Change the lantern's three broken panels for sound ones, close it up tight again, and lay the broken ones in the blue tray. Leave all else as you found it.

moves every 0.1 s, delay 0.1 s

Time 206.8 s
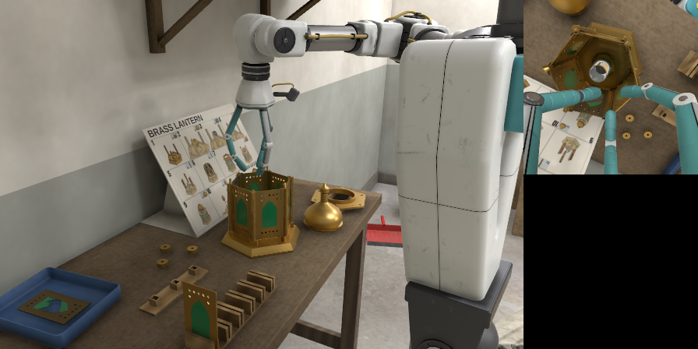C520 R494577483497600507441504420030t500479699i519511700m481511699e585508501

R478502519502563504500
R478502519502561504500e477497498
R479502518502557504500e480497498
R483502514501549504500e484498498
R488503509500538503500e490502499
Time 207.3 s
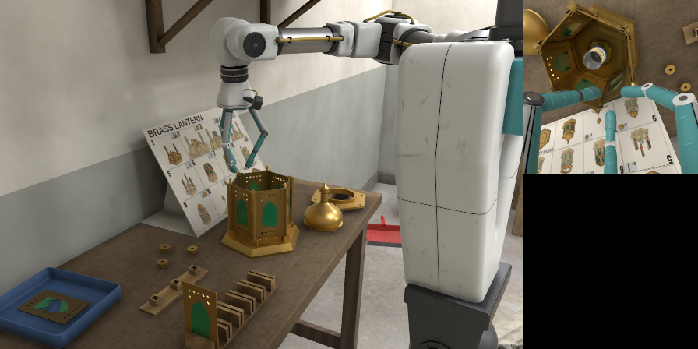C520 R486578492500599511400501496030t500479699i519511700m481511699e575508500

R493502505500525502500e494500499
Re499502500
hold
hold
hold
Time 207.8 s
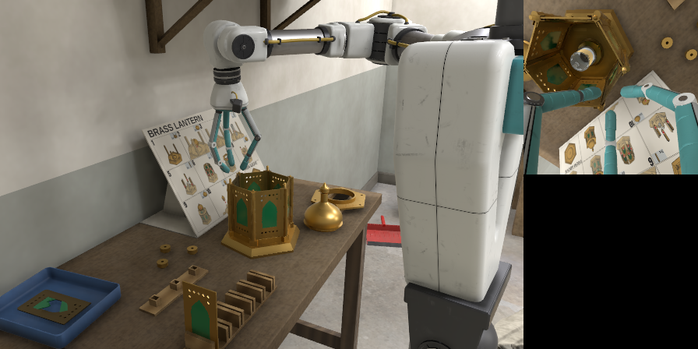C520 R484580493502599510403499524030t500479699i519511700m481511699e571508499

R500499498
R500500498t500502500i497499500m502499500
R500505498t500504500i495498500m504498500
R500511498i496498500m504498500
R500518498i496497499m504498499
R500521499t500509497i488493496m512493496
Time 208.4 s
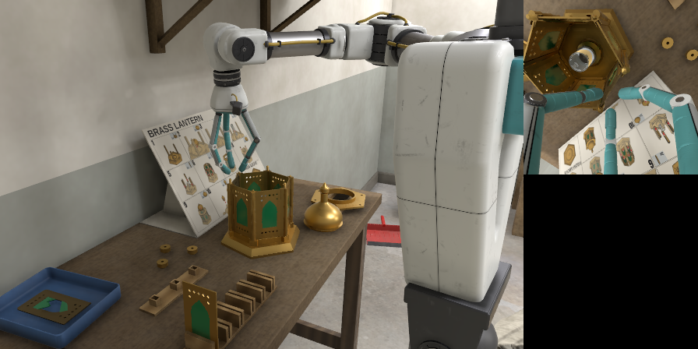C520 R484581493501599510403499524023t500482699i515509700m485509699e571509499

R500521499t500502499i497498499m503498499
R500517499t500507498i491495497m509495497
R500510499t500496502i507504502m493504502
Rm494503502
Rt500495502
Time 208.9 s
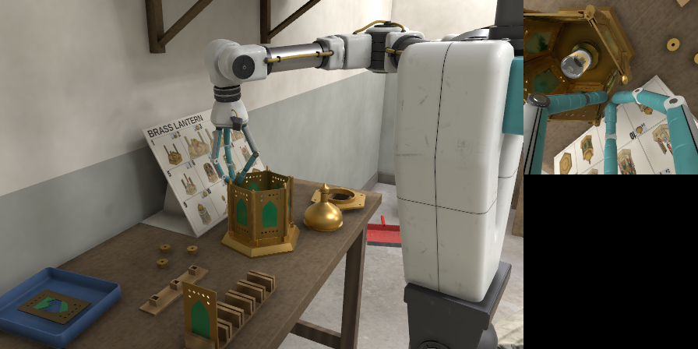C520 R484589493502599510403499524005t500489697i507504697m493504697e571513500

hold
hold
Rt500505500i497498500m503498500
hold
Rt500505500m504498500
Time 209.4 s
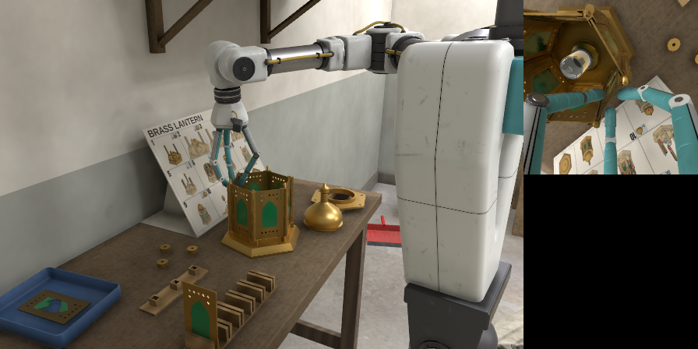C520 R484590493501599510403499524018t500485699i514508699m486508699e571513500

Rt500505500i497498500m504498500
Rt500505500i497498500
Rt500505500m504498500
Rt500499500i497498501
Ri497498500m504498500
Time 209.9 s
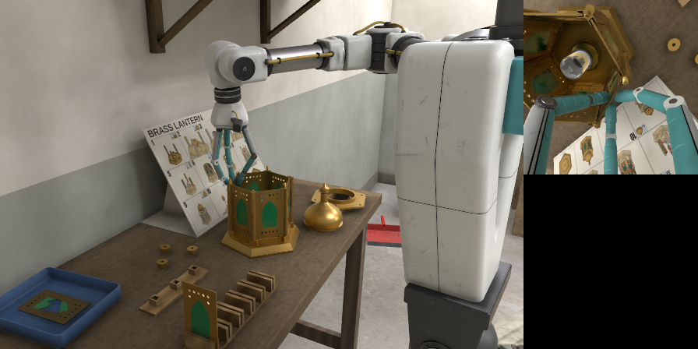C520 R484590493501599510403499524006t500492700i509505699m492505699e571513500

Ri500500501m504497500
Rt500501500i501501500m504497500
Rt500506498i494497498m504497498
Rt500513495i484491493m513492493
Rt500520492i475486488m522487488
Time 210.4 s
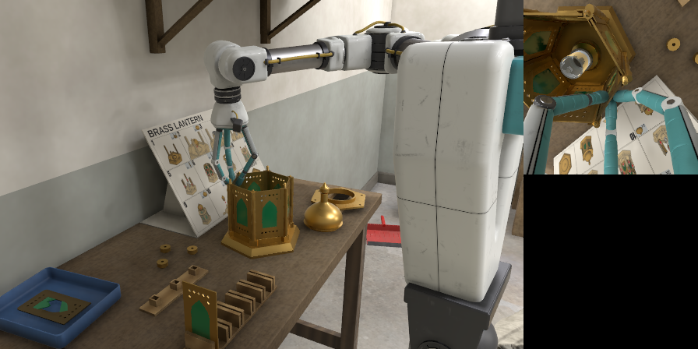C520 R484590494501599510403499524002t500491700i507504700m496503700e571513500

Rt500520492i475485487m524486487
R500497498t500520492
R500489498
R500478498
R500466498e501484499
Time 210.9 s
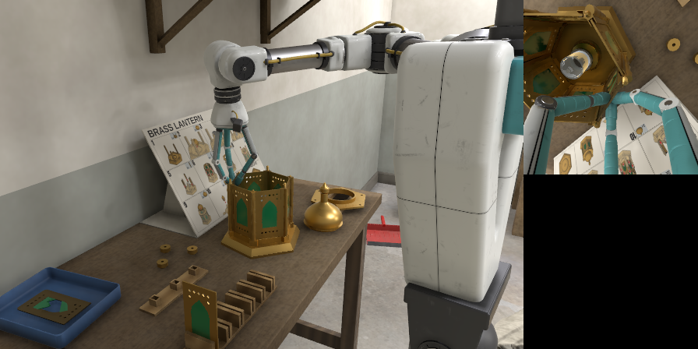C520 R484589493501599510403499524000t500494699i504503699m497503699e571513500

R500457498
R500451499
R500450499
R500450499
R499450497
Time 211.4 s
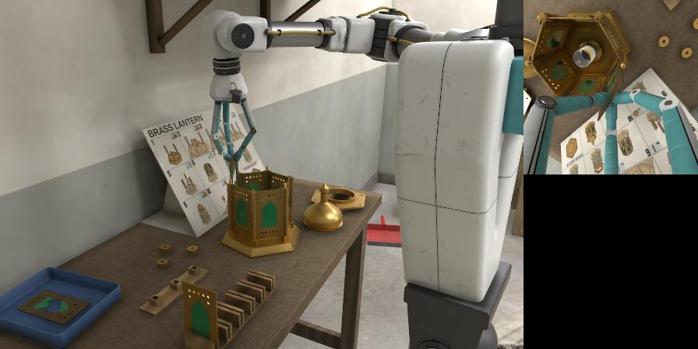C520 R484572493501599510403499524000t500494699i504503699m497503699e571505499

R498453495e497480496
R495458492501501501500e494479495
R488469485502501502500
R479481475502501504500
R469491463502501506500
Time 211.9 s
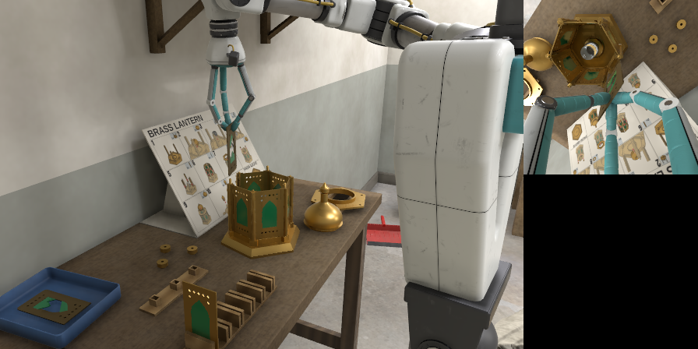C520 R482554492500599511403497525000t500494699i504503699m497503699e569497497

R461496455503502508500
R457501449504502509500
R455505447504502510500e464498488
R455511447503502510500
R455515448503502511500
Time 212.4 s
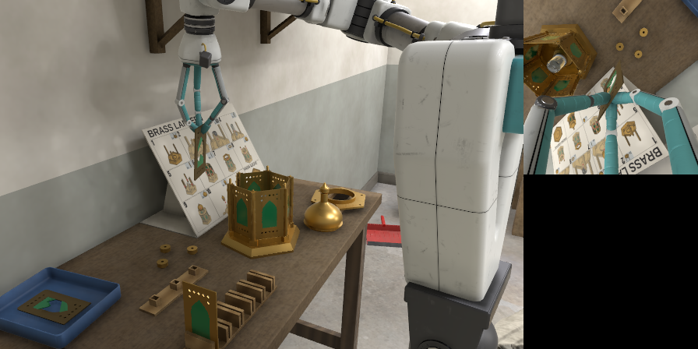C520 R465553474490598516405486527000t500494699i504503699m497503699e555495493

R455519448503502511500
R456521448503502511500e460509482
R457522448503502510500
R457522448503502511500
R457523448503502511500
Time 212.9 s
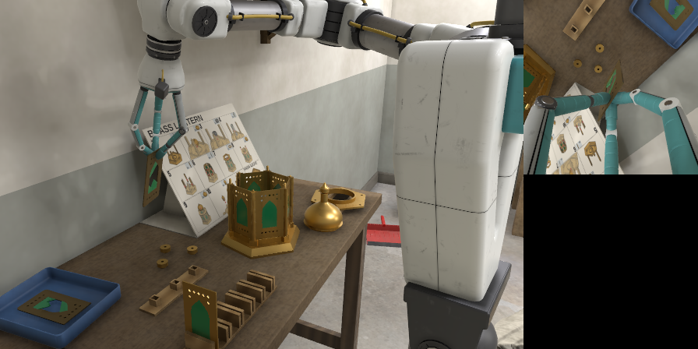C520 R445561453477595521409471529000t500494699i504503699m497503699e537497485

R457524449503502511500
R456523449502502511500e459515469
R456524449503502511500
R456524450503502511500
R458528452503502511500
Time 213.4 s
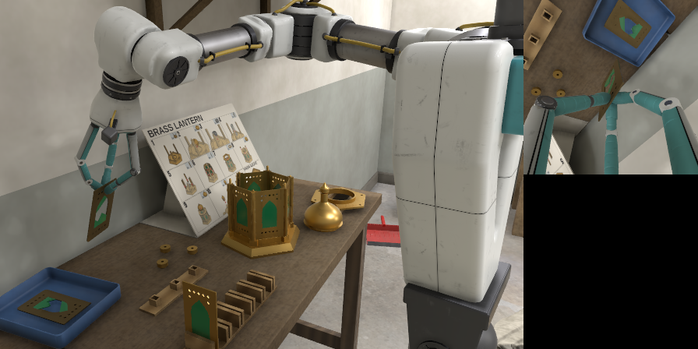C520 R426572432464590526415457530000t500494699i504503699m497503699e519503472

R465534459503501511500
R473539468502501510500e478527474
R484538479502501509500m523485487
R492530488
R498519494501500504500
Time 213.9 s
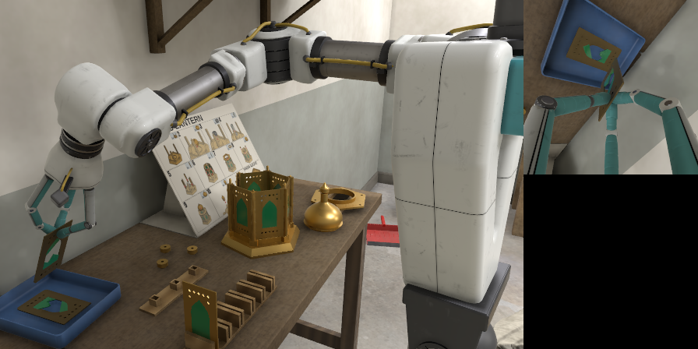C520 R411586417453583530423445531000t500494699i504503699m497503699e506514459

R499508497
hold
hold
hold
R496505501t500517493i478487489m521486489
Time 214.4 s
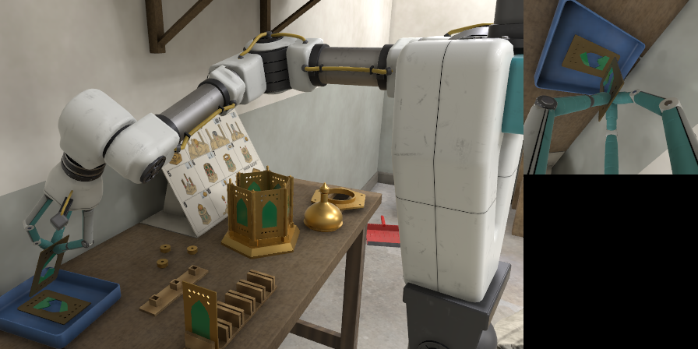C520 R410591416450581531425442530000t500494699i504503699m497503699e506517458

R491512503t500515494i480488490m519488490
R487519504t500514494i482489491m517489491
R485521505t500512495i484490492m515490492
R486521504t500512496i485491493m514490493
R489519503500500501500t500511496m514491493e496511494
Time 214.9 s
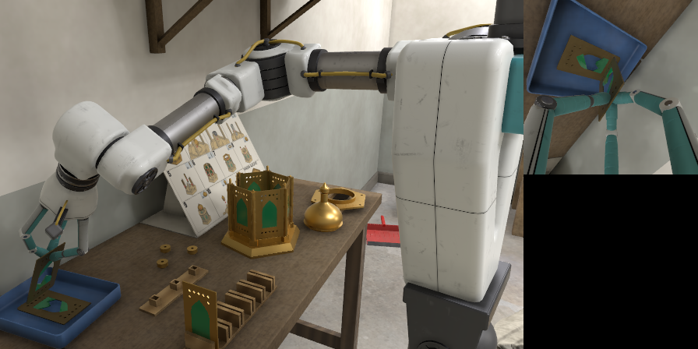C520 R406596417450581531424442530000t500493698i505503699m497503699e505521456

R497517500i486491493m513491493
R505516497i486492494m513491494
R513517495t500511496i487492494
R516520493t500510496m512492494
R517523493
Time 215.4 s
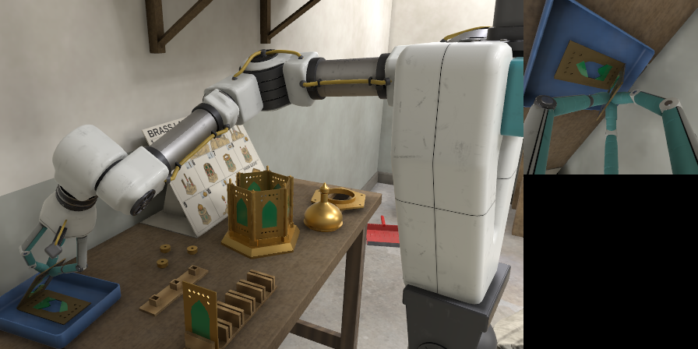C520 R405604418449581531425441530000t500493699i504503699m496503699e504525455

R516525493t500511496
R513524494e502512500
R510520495
R506513496
hold
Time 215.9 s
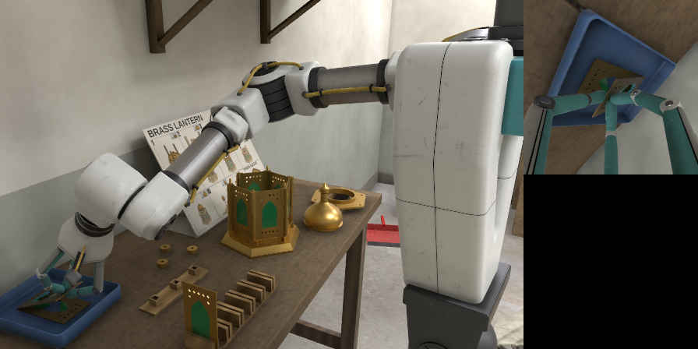C520 R411614415449580531425441530001t500489700i504504698m496503699e506531456

Ri488491495
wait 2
Rt500512495i491492495m510493495
Rt500502497i501498498m500499498
Rt500492499i512505501m488506501
Rt500488500i516507502m484508502
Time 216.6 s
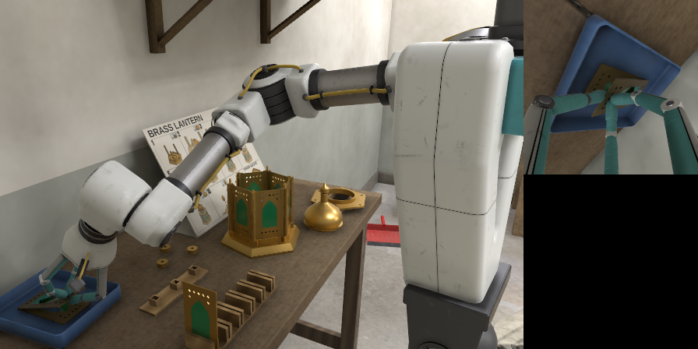C520 R412616415449580531425441530003t500488700i504505698m496504698e506532456

Rt500488501i517508503
Rt500492500i508504501
Rt500496500i502501500
hold
R500494499t500501500
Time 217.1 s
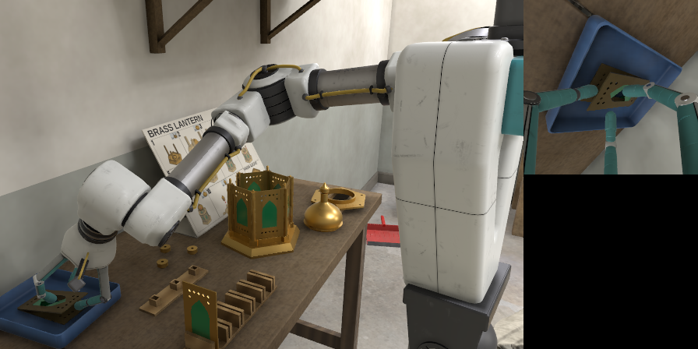C520 R412616415449581531425441530037t500473700i521512700m480512700e506532456

R501485499t500503500
R502473499500500499500
R504463498501499498500t500502500
R511461495503495496500t500501500e501471506
R521465490505488492500
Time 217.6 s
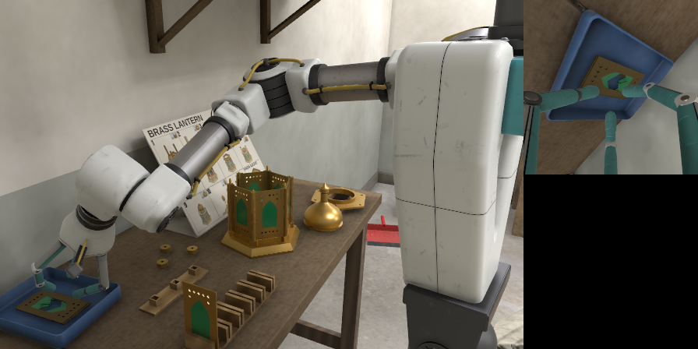C520 R412609415450581531424442530035t500476700i521512700m480512700e506528457

R534472485508481487500
R546477481510473482500
R555481478511467479500e507464508
R560482476510464477500e510463510
R562483475508462477500e510464508
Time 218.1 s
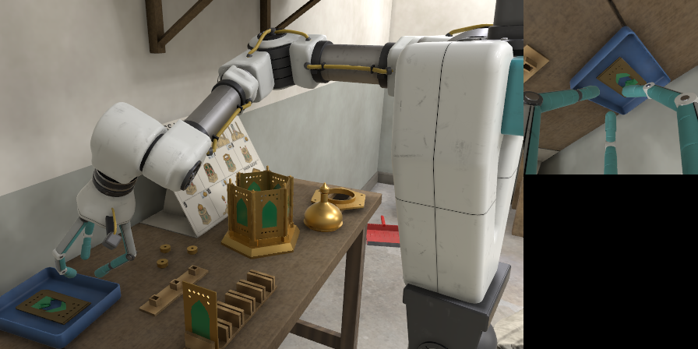C520 R427597409457586526410455500034t500476700i521512700m480512700e508514461

R562483475507461477500
R562484475505460478500
R562485476503460479500
R560487477501461480500
R557490478499462482500
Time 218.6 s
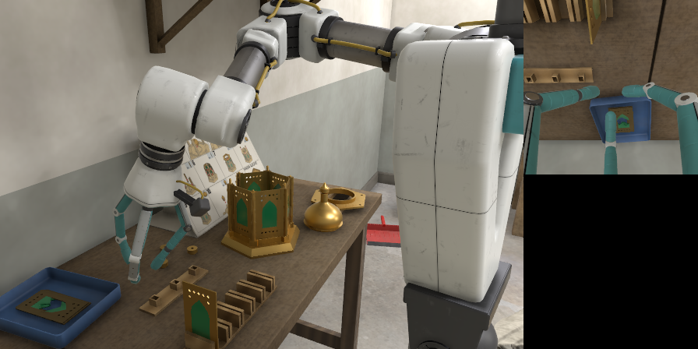C520 R453590399473595515418486445034t500476700i521512700m480512700e513501465

R549493481498467485500
R538495485498475488500
R525497491498484492500
hold
hold
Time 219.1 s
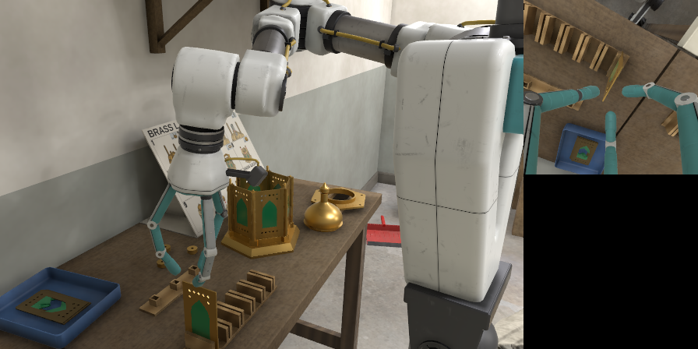C520 R473588392488599505448498415034t500476700i521512700m480512700e516498469

R501500498500499499500
hold
hold
R500505499t500503500i498498500m503498500
R500511499t500506500i496497500m505497500
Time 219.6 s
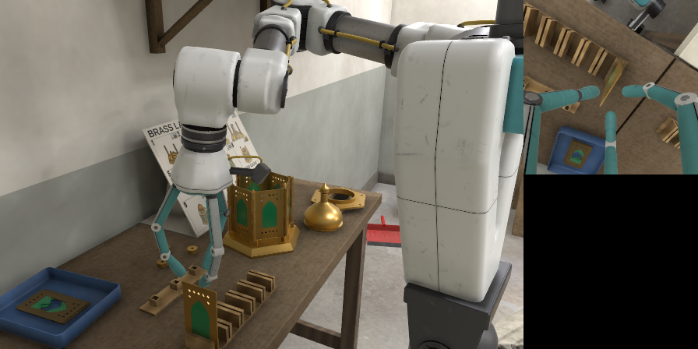C520 R474588391490599504450499413034t500476700i521512700m480512700e517498469

R500519499i496497500
R500522499t500504500i495498500m503498500
R500521498t500504499i495497499m505497499
R500518498t500501500i498499500m501499500
Re499505500
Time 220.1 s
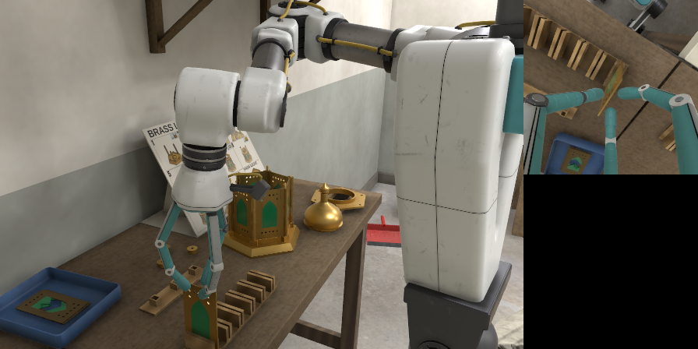C520 R474595392490599504450499413020t500483700i515508699m486508700e516503469

R501505499
Rm499501500
hold
hold
Rt500503500i498499500m503499500
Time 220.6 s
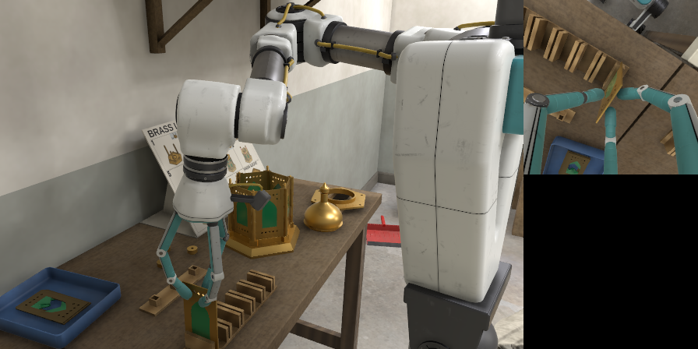C520 R474598392490599504450499413020t500484700i514508699m486508699e515504469

Rt500505500i496498500m504498500
Rt500505500i496498500m504497500
Rt500505500i496498500m504497500
Rt500505500i496498500m504497500
Rt500505500i496498500m504498500
Rt500506500i496498500m505498500
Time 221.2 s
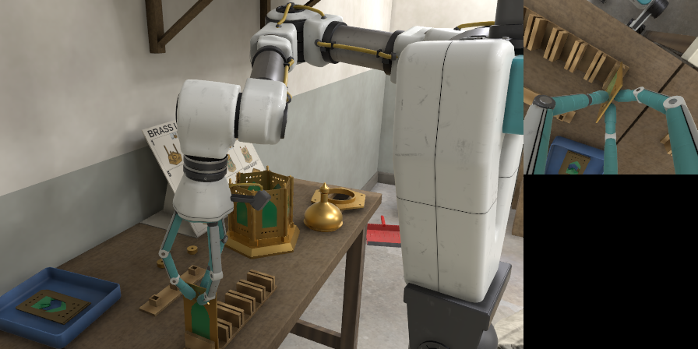C520 R474598392490599504450499413007t500491700i509505699m491505700e515504469

Rt500500499i500499500m505497500
Rm505496500
Rt500509496i490493495m508493495
Rt500519493i480489491m517489490
Rt500524491i474485487m524485486
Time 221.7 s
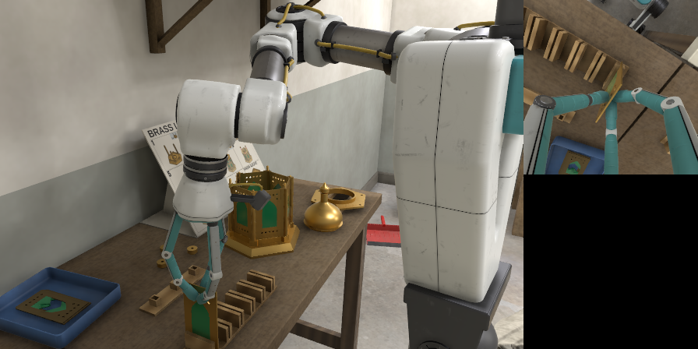C520 R474598392490599504450499413001t500491699i507504699m496503700e515504469

hold
Rt500520492
Rt500521491
R500494498
R500485499
R500473499
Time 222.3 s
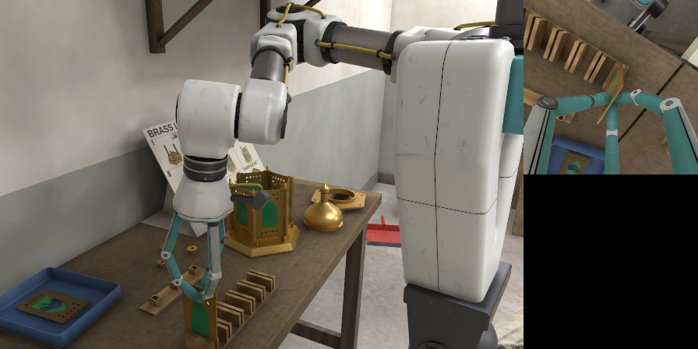C520 R474598391490599504450499413000t500495699i504504699m497504699e515504469

R500463500
R500458505500502500500
R501459513500505500500
R502463528500510500500
R504469543500516500500e536480525
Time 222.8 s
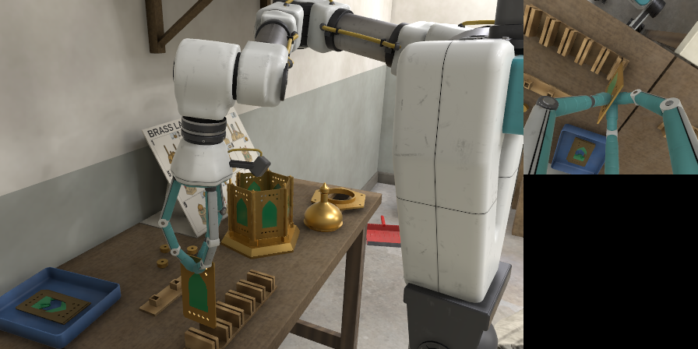C520 R474584393490599504449498414000t500495699i504504699m497504699e519496470

R505473554500520499500
R506474560501523499500
R506474562501523500500
R505473562501524500500
R505474562500523500500
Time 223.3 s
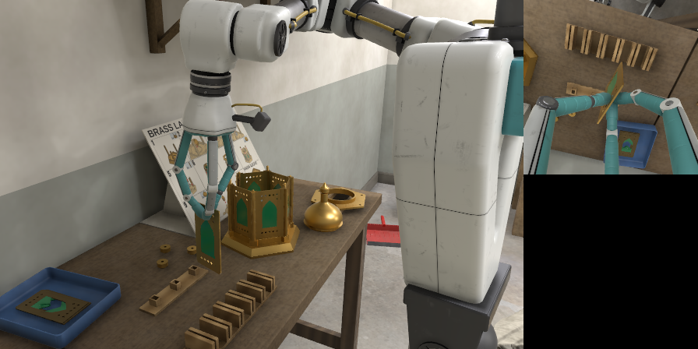C520 R477572416492599507427498432000t500495699i504504699m497504699e536489482

R504474563500524499500
R504474563501523499500e543493517
R504473563501523500500e539492512
R505474562501523500500
R504476563501524500500
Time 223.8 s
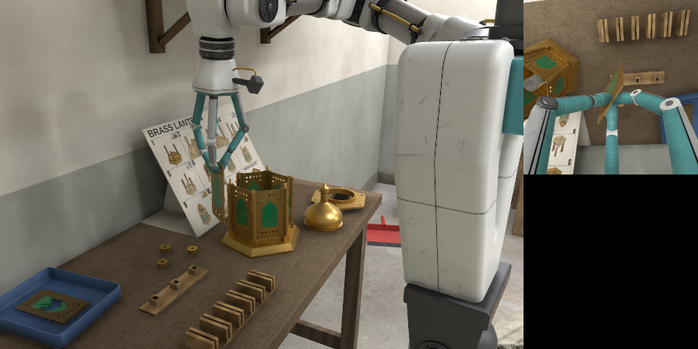C520 R479562443495599509408498460000t500495699i504504699m497504699e555486490

R504479564501524500500
R504482565501524500500
R505486566501524500500e523502506
R506491567501523499500e522504506
R506495562501521500500e517505505
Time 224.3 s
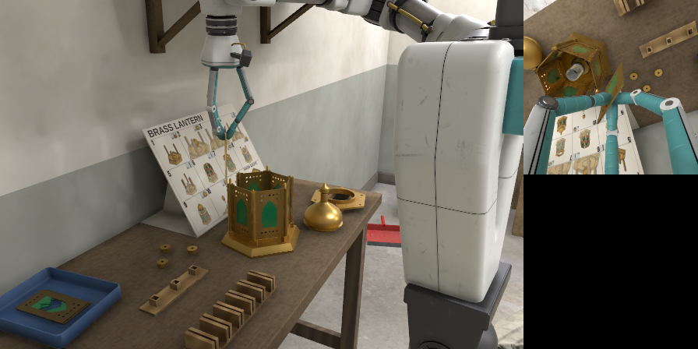C520 R482553471498599510400498494000t500495699i504504699m497504699e567487494

R505498553501518500500e512506504
R504502538501515500500
R502507523501512500500
R501509511501508500500
hold
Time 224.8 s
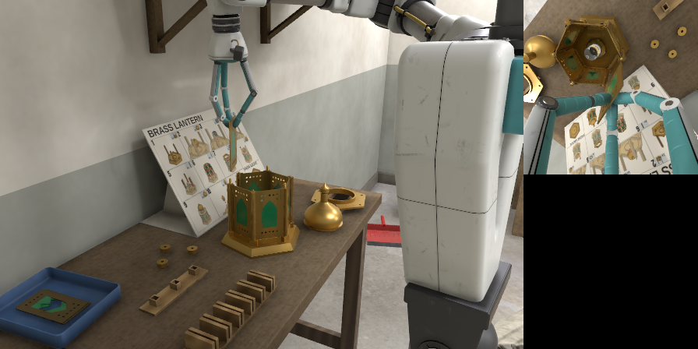C520 R484554492501599510402499521000t500495699i504504699m497504699e572488495

R500501500501502500500
hold
hold
hold
R500500497
